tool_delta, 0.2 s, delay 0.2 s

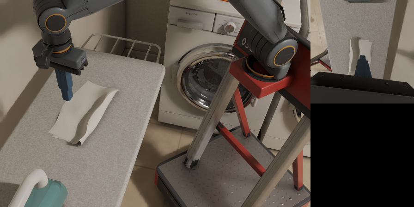R -198 759 768, 2 100 5, -94 1 35, 0. Camera 1765, 4 71 70, 100 -6 0

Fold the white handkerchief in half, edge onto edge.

R532515571500506498500
